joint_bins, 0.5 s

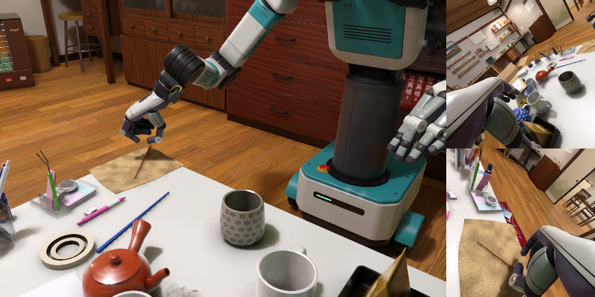R joints 32 37 -11 119 3 -101 70, 565 -352 417, 0 0 -100, 60 -80 0, 3, tips 18 32 104, 18 63 104, 6 37 87, -9 31 79, -18 32 70. L joints 39 24 19 132 55 -94 -14, 570 247 593, 25 -15 -96, -82 50 -29, 93, tips 15 10 122, 21 -103 119, 4 -105 123, -13 -106 119, -28 -102 98. Torso joints 7. Camera 1083 308 817, -70 -56 -45, -63 78 1

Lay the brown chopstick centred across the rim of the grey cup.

127 127 127 126 126 130 130 8 128 128 128 128 128 128 128 128 128 128 128 128 128 128 128 128 128 129 128 129 128 127 255 128 128 128 128 128 128 128 128 128 128 128 128 128 128 128 128
